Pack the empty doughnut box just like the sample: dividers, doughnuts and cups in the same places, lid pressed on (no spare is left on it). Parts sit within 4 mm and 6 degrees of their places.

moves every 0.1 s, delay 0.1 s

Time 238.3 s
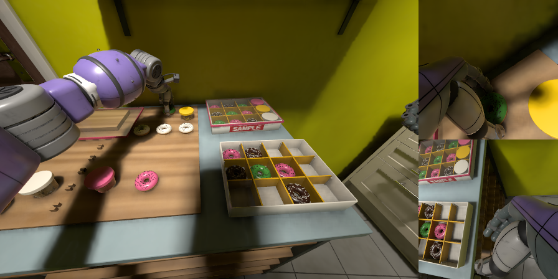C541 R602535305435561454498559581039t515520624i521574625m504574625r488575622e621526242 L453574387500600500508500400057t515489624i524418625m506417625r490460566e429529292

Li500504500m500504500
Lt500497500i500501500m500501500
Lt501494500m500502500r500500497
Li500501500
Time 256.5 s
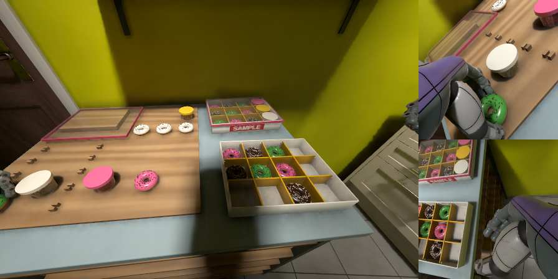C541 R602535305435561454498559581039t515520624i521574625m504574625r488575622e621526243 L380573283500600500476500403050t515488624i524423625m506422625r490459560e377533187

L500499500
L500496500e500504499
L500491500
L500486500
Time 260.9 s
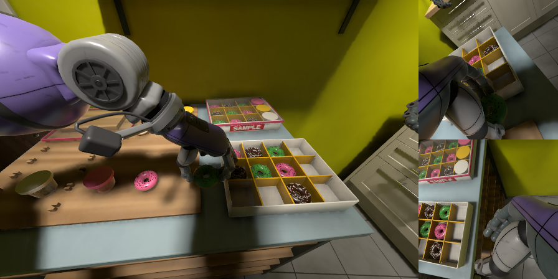C541 R601535305435561454498559581039t515520624i521574625m504574625r488575622e621526243 L499559292500600500401500487050t516487624i524423625m506422625r490458559e402516277

L530502492500505499500
L530503493500505500500
L527506494500504500500
L520508497
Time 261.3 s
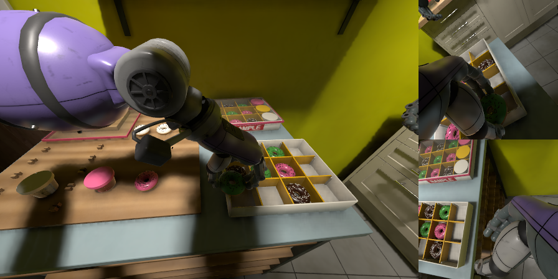C541 R601535305435561454498559581039t515520624i521574625m504574625r488575622e621526242 L511561289500600500400500494050t516487624i524423625m506422625r490458559e413515284

L513509499
L507507500
L503504500
L501501500
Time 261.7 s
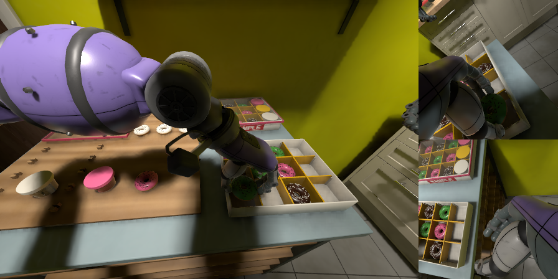C541 R601535305435561454498559581039t515520624i521574625m504574625r488575622e621526242 L515564288500600500400500494050t516487624i524423625m506422625r490458559e417516286

hold
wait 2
L500501500
L501502500e501497500
L501502500
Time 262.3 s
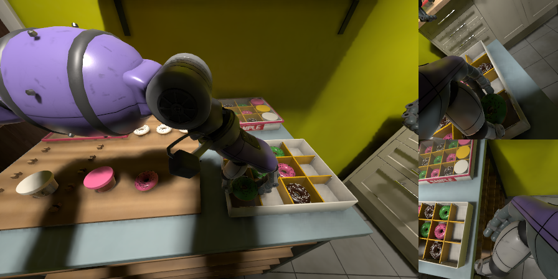C541 R602535305435561454498559581039t515520624i521574625m504574625r488575622e621526242 L515564288500600500400500494050t516487624i524423625m506422625r490458559e417515286

hold
hold
hold
Lt500495500i499502500
L500501500t500496500
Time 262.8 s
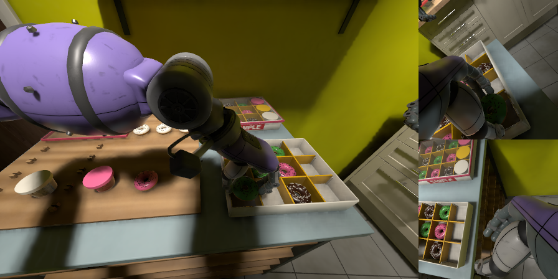C541 R602534305435561454498559581039t515520624i521574625m504574625r488575622e621526243 L516564288500600500400500494050t516487624i524423625m506422625r490458559e417514286

L500502500r500500501
L500503499t500497500m500502500
L500503499i500501500r500501502
Lm500501500
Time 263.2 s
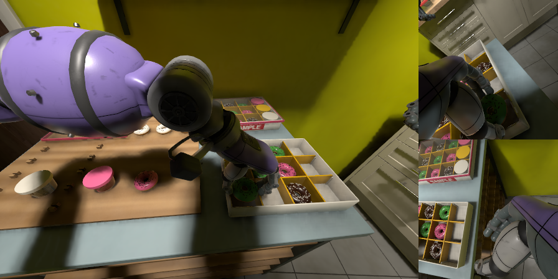C541 R602534305435561454498559581039t515520624i521574625m504574625r488575622e621526243 L516565288500600500400500494051t515488624i523423625m506422625r490459560e417515286

Lt500497500r500500502
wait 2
Lt500499500i500501500m500501500
Lt500499500i499500500m500501500r500500499
Lt500501500i500499500m500499500
Lt500502500i500498500m500498500
Lt500503500i500497500m500497500
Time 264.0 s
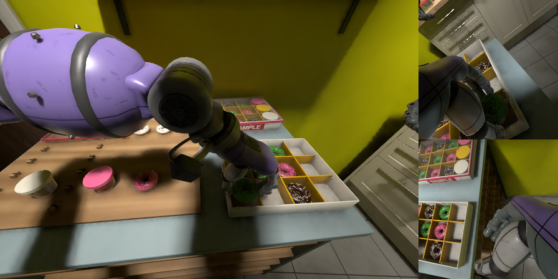C541 R602534305435561454498559581039t515520624i521574625m504574625r488575622e621526243 L516565288500600500400500494053t515489624i523422625m506421625r490459562e417515286

Lt500503500i500497500m500497500
Lt500504500i500493500m500494500r500501502
Lt500502500r500501503
Lm500496500r500501504
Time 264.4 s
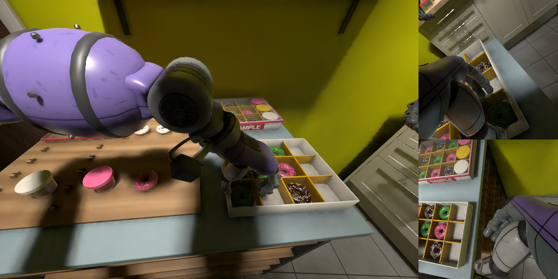C541 R602534305435561454498559581039t515520624i521574625m504574625r488575622e621526243 L516565288500600500400500494062t515493624i523416625m506416625r490459563e417515286

hold
hold
hold
L500496500
L498493500i500499500
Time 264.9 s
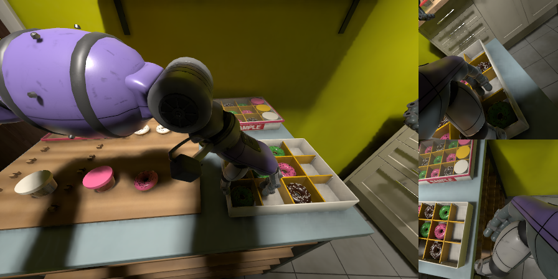C541 R602534305435561454498559581039t515520624i521574625m504574625r488575622e621526243 L516565288500600500400500494064t515493624i523414625m506414625r490460566e417515286

L490492502
L480493504m500499500
L470496506
L464499507t500501500i500499500e468507482
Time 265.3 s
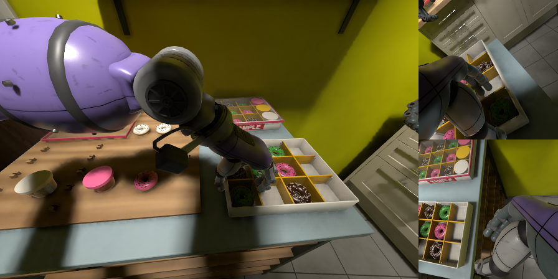C541 R602535305435561454498559581039t515520624i521574625m504574625r488575622e621526243 L510562289500600501400500494065t515493624i524413625m506413625r490460566e410516283

L462500507499499500500
L464500506m500499500
L463499507
L463498507t500501500i500499500e475504477
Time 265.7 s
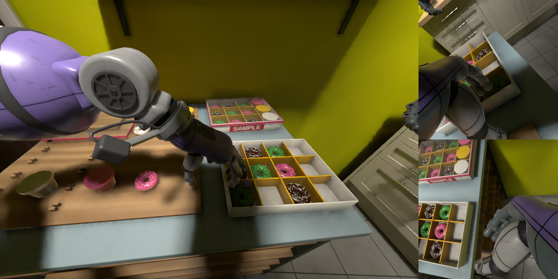C541 R602535305435561454498559581039t515520624i521574625m504574625r488575622e621526242 L494562292500600500400500493067t515494624i524413625m506413625r490460566e396520273

L464499507
L464499508500499501500i500499500m500499500
L465499507
L466499507t500501500i500499500m500499500
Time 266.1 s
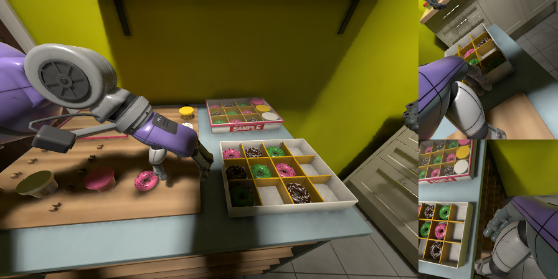C541 R602535305435561454498559581039t515520624i521574625m504574625r488575622e621526242 L479562295500600500400500492068t515495624i524412625m507412625r490460566e387522263

L466499506
L466501506e485502478
L469504505
L475508504
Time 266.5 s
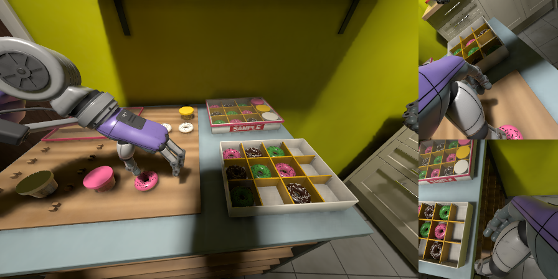C541 R602534305435561454498559581039t515520624i521574625m504574625r488575622e621526243 L464561297500600500400500492069t515495624i524411625m507411625r490460566e381523254

L484508503
L491507501
L496504501
hold
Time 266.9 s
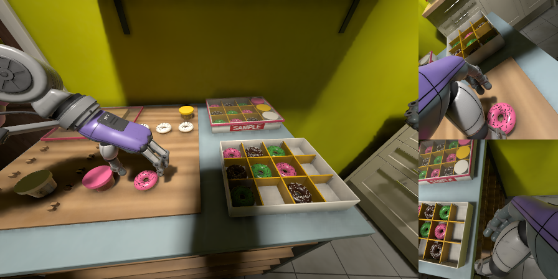C541 R602534305435561454498559581039t515520624i521574625m504574625r488575622e621526243 L458564298500600500400500492069t515495624i524411625m507411625r490460566e379525251

L501500500
hold
hold
L500501500
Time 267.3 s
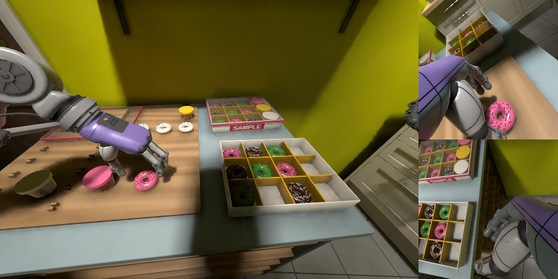C541 R602534305435561454498559581039t515520624i521574625m504574625r488575622e621526243 L458564298500600500400500492069t515495624i524411625m507411625r490460566e379525251

L500503500t500499500i500501500
L500504500
L500505500m500501500
L500506500
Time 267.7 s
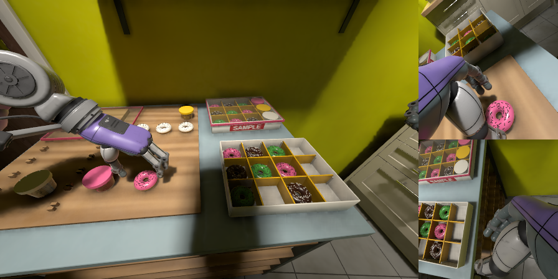C541 R602534305435561454498559581039t515520624i521574625m504574625r488575622e621526243 L458566298500600500400500492068t515495624i524412625m507411625r490460566e379526251

L500506500t500499500
L500505500i500501500m500501500
L500505500
L500505500
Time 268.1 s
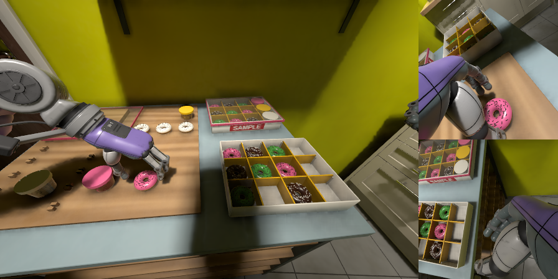C541 R602534305435561454498559581039t515520624i521574625m504574625r488575622e621526243 L458568298500600500400500492067t515494624i524412625m507412625r490460566e379527251

L500506500
L500506500500499500500
L500506500
L500505500
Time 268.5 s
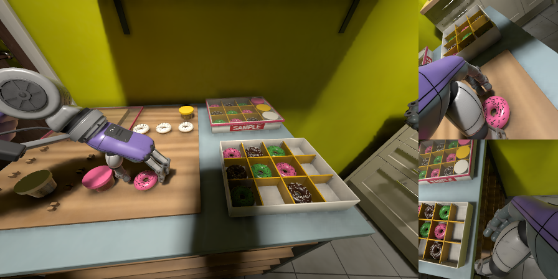C541 R602534305435561454498559581039t515520624i521574625m504574625r488575622e621526243 L458570298500600500400500491067t515494624i524413625m507413625r490460566e379527251

L500505500
L500504500
L500503499
hold
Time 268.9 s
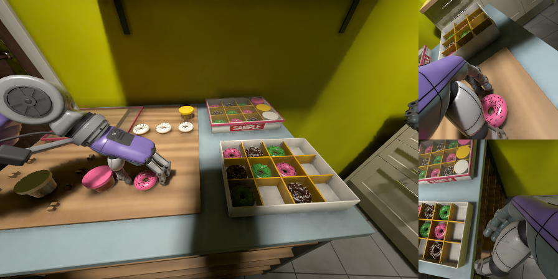C541 R602534305435561454498559581039t515520624i521574625m504574625r488575622e621526243 L458572298500600500400500491067t515494624i524413625m507413625r490460566e379528251

L500501500
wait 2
Lt500496500i500503500m500503500
Lt500494500i500505500m500508500
Li500505500m500505500
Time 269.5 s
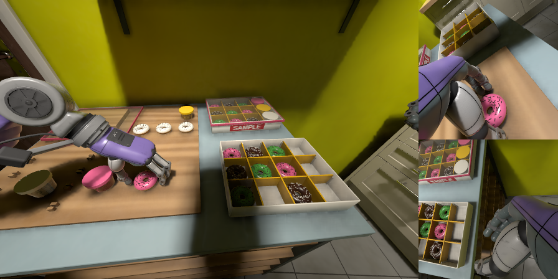C541 R602534305435561454498559581039t515520624i521574625m504574625r488575622e621526243 L458572298500600500400500491063t515492624i524414625m506414625r490460566e379528251

Lt500495500i500505500m500505500
Lt500495500i500505500m500504500
Li500504500
Li500501500m500502499
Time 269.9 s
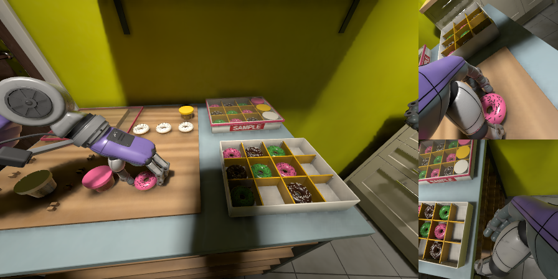C541 R602534305435561454498559581039t515520624i521574625m504574625r488575622e621526243 L458572298500600500400500491052t515487624i524421625m506420626r490460566e379528251

Lt500495500m500502499r500500497
Lt500494500i500502500m500504499
Lr500500497
Lr500500497
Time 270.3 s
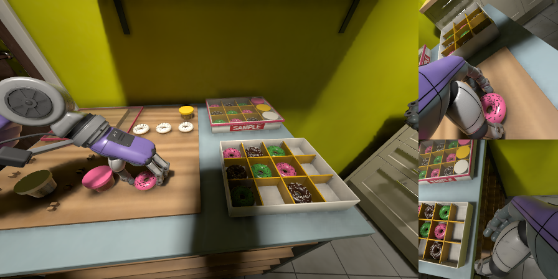C541 R602534305435561454498559581039t515520624i521574625m504574625r488575622e621526243 L458572298500600500400500491050t516486624i524422625m506420625r490460563e379528251

hold
Lr500499498
hold
L500497500
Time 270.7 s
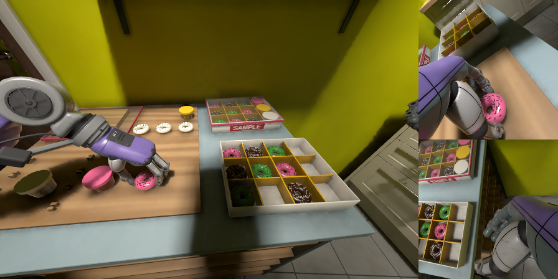C541 R602534305435561454498559581039t515520624i521574625m504574625r488575622e621526243 L458572298500600500400500491050t516486625i524422625m506420625r490459560e379528251

L500494500r500499499
L500488500
L500483500
L506479500e503488504
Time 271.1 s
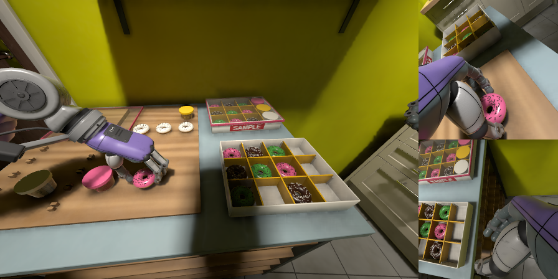C541 R602534305435561454498559581039t515520624i521574625m504574625r488575622e621526243 L458568298500600500400500491050t516486625i524422625m506420625r490458559e379527251

L513478499
L522484498500501500500
L528494497
L530498497
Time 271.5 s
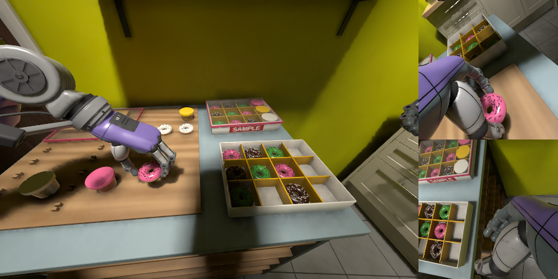C541 R601536305435561454498559581039t515520624i521574625m504574625r488575622e621526242 L466563298499600500400499492050t516486625i524422625m506421625r490458559e382525257

L531498496
L530499496e514493519
L531500496
L530500496500501499500
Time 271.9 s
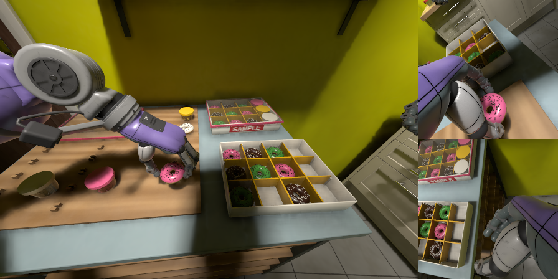C541 R601536305435561454498559581039t515520624i521574625m504574625r488575622e621526242 L479562296499600500400499492050t516486625i524422625m506421625r490458559e389522266

L531500496
L531500497
L531500497e522491519
L531499496
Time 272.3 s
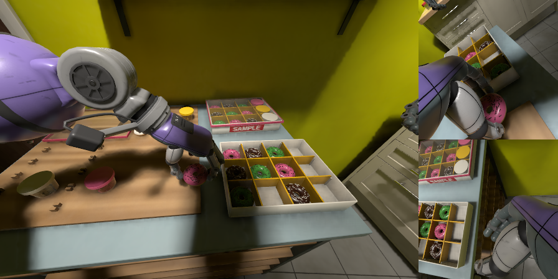C541 R601535305435561454498559581039t515520624i521574625m504574625r488575622e621526242 L493562295500600499400500493050t516486625i524422625m506421625r490458559e398520275

L530499496
L530499495500501500500t499494499
L530500495
L531500496e527492515
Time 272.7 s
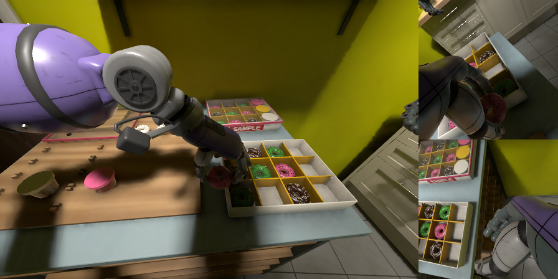C541 R601536305435561454498559581039t515520624i521574625m504574625r488575622e621526242 L505562293500600499400500494050t515486624i524422625m506420625r490458559e408517282

L531500497
L531499497
L531498497
L531499497
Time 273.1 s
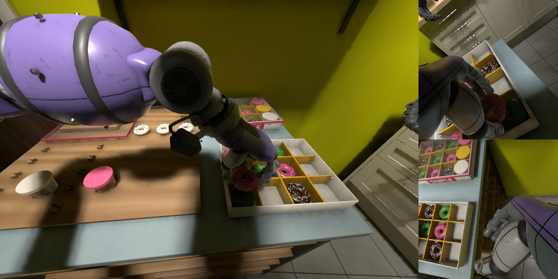C541 R601535305435561454498559581039t515520624i521574625m504574625r488575622e621526242 L519561291500600499400499494050t515486624i524422625m506420625r490458559e420514288

L530501497e528495509
L524504497
L518508497
L511507498
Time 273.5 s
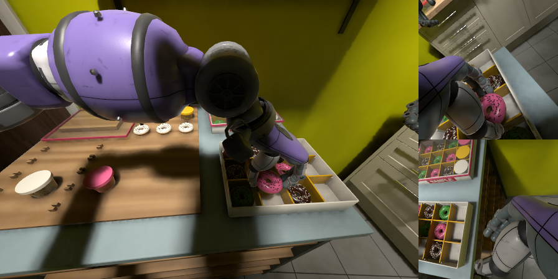C541 R602535305435561454498559581039t515520624i521574625m504574625r488575622e621526243 L529563290500600499400500494050t515486624i524422625m506420625r490458559e431513291

L507505499
L503502500500501499500
hold
hold
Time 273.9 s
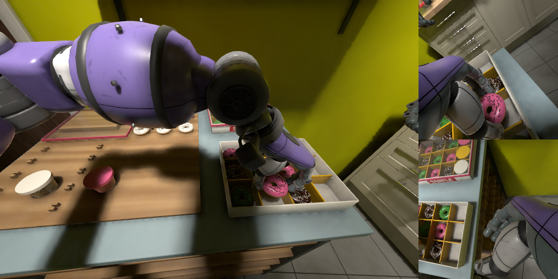C541 R602535305435561454498559581039t515520624i521574625m504574625r488575622e621526243 L531564290500600499400500495050t515486624i524422625m506420625r490458559e432514291

L500500500
hold
L501501499
L501502498t501494500m500504500
L501503497
L501503498
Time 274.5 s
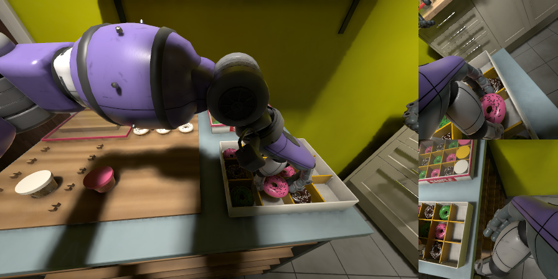C541 R602535305435561454498559581039t515520624i521574625m504574625r488575622e621526243 L531565289500600499400500495050t515486624i524422625m506420626r490458559e432514291

L501503498
L501503499
hold
hold
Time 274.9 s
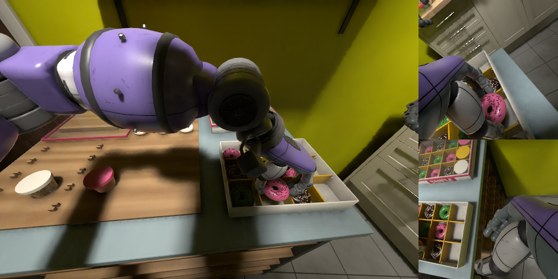C541 R602535305435561454498559581039t515520624i521574625m504574625r488575622e621526243 L532566289500600499400500495050t516486625i524422625m506420626r490458559e433515291

hold
Lt500496500
L500501499i500501500m500503500r500500501
Lt500497500
L499502500i499500500r500501502
hold
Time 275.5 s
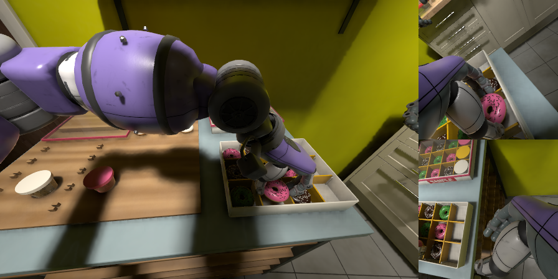C541 R602535305435561454498559581039t515520624i521574625m504574625r488575622e621526243 L532566289500600499400500495050t516486625i524422625m506420626r490459560e433515292

Lt499498500m500502499r500501502
Li501500500
hold
Lr500500501
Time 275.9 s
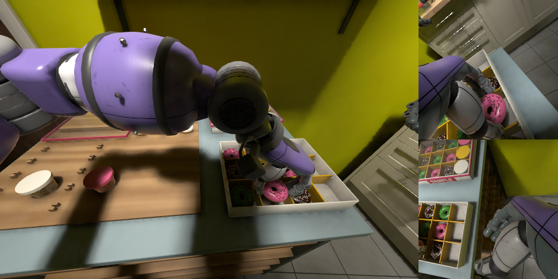C541 R602535305435561454498559581039t515520624i521574625m504574625r488575622e621526243 L532567289500600499400500495051t515487625i524422625m506420626r490459562e433515292

Lt500499500m500501500
Lt501500500i499500500m500500501r500500499
Lt500501500i499499500m500499500r500500499
Lt500502500i499498500m500498500
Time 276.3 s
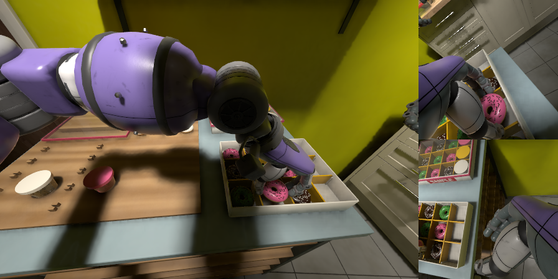C541 R602535305435561454498559581039t515520624i521574625m504574625r488575622e621526243 L532567289501600499400500495052t516487625i523421625m506420626r490459562e433515291

Lt500503500i500497500m500497500
Lt500504500i500495500m500496500r500500501
Lt500504500i500494500m500495500r500500502
Lm500497499r500500503
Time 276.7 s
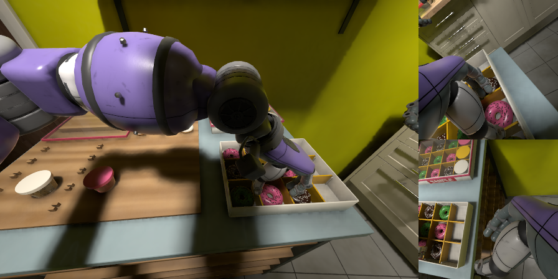C541 R602535305435561454498559581039t515520624i521574625m504574625r488575622e621526243 L532567289500600499400500495061t515491625i523416625m507415626r490460563e433515291

Li501498500r500500503
hold
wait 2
L500496500
L499491500
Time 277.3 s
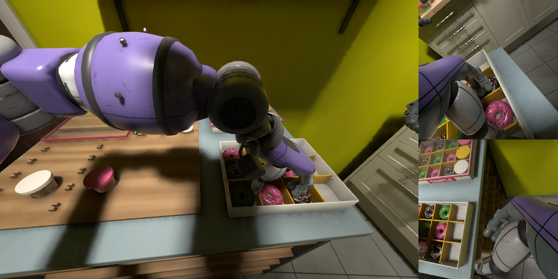C541 R602535305435561454498559581039t515520624i521574625m504574625r488575622e621526243 L532567289500600499400500495064t515492625i524414625m507414625r490460566e433515291

L497486502500498500500e498488497
L494483506500495500500t500501500i500499500m500499500
L489488511500491500500
L484495516500487500500i500498500
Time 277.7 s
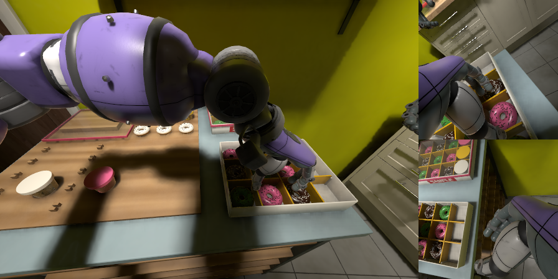C541 R601535305435561454498559581039t515520624i521574625m504574625r488575622e621526242 L530561291500600499401500490064t515493625i524414625m507413625r490460566e430511290

L482499519500484501500i500499500
L482500518500484501500t500501499i500499500m500499500
L482500519500484500500
L482499519500484500500t500501500i500499500m500499500
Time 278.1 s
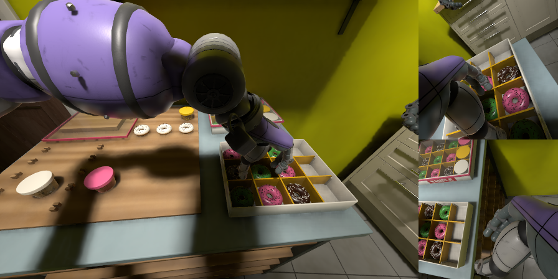C541 R602535305435561454498559581039t515520624i521574625m504574625r488575622e621526242 L522561298500600499405500468066t515494624i524413626m507413625r490460566e423509287

L482499520500484500500t500501500e489493493
L482499520501484501500t500501500i500499500m500499500
L482499520501484501500t500501500
L483499520500485500500t500501500i500499500m500499500
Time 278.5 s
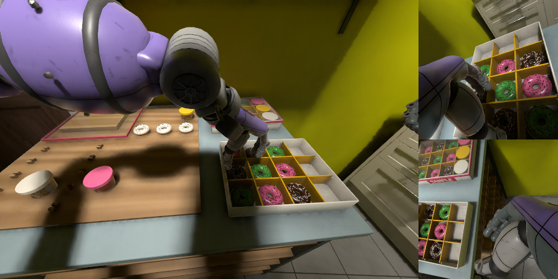C541 R602535305435561454498559581039t515520624i521574625m504574625r488575622e621526243 L514560306500600500416500446068t515495624i524412626m507412625r490460566e419506284

L483500521500485500500m500499500
L483500520500484500500t500501500i500499500m500499500
L484499520500484500500
L484499521500484501500t500501500i500499500m500499500e497494497
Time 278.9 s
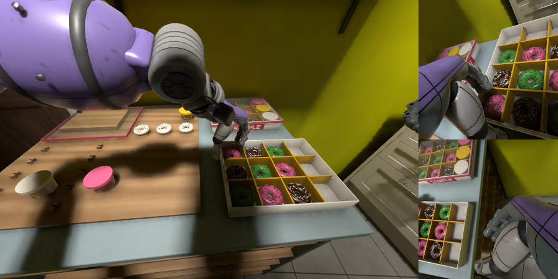C541 R602535305435561454498559581039t515520624i521574625m504574625r488575622e621526243 L507559315500600499430500428070t515496624i524411626m507411625r490460566e415506283

L484499521500484501500t500501500
L484498521501484500500t500501500i500499500m500498500
L485500520501485500500t500501500
L485499521500485500500t500501500i500499500
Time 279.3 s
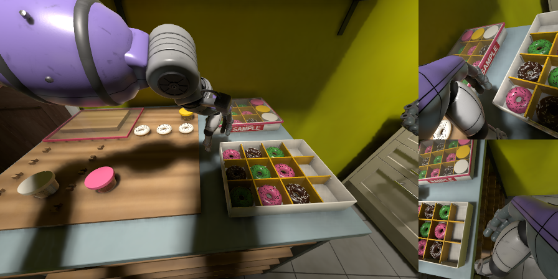C541 R601536305435561454498559581039t515520624i521574625m504574625r488575622e621526242 L500560324500600499449500414072t515497624i524410626m507409625r490460566e415505282

L485499522500485501500
L484499524500486501500e503497500
L482499528500488500500
L481500530500490500500
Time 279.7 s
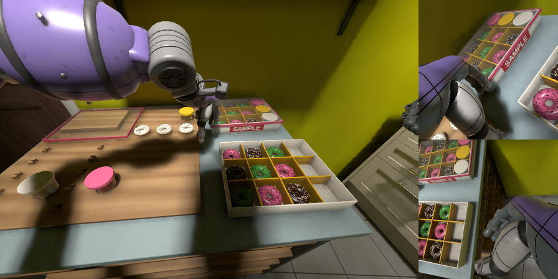C541 R602535305435561454498559581039t515520624i521574625m504574625r488575622e621526243 L493559334500600499468499405073t515497624i524409626m507409625r490460566e415504282

L480499533501490500500
L482499533501490501500e505501503
L484499533501490501500
L485499535500490500500
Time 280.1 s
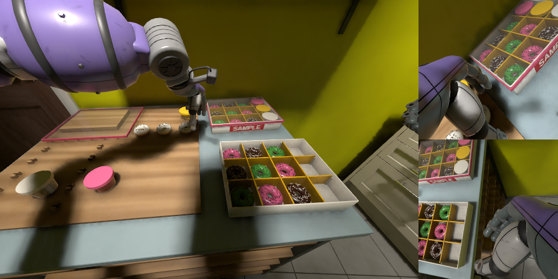C541 R601535305435561454498559581039t515520624i521574625m504574625r488575622e621526242 L485559348500600499482499402073t515497624i524409626m507409625r490460566e417506284

L486500534500490500500
L487500535501489500500
L487500535501489500500e519503508
L486500535501490500500
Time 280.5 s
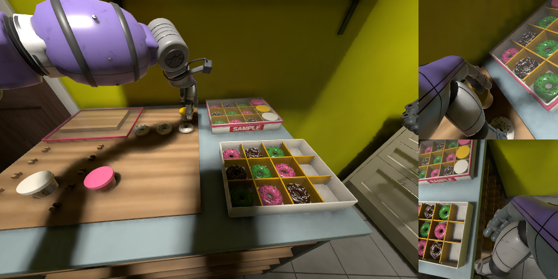C541 R602535305435561454498559581039t515520624i521574625m504574625r488575622e621526243 L480559363500600499498499400073t515497624i524409626m507409625r490460566e424508287

L487503532501492500500
L489507526501495500500
L492508518
L496506510
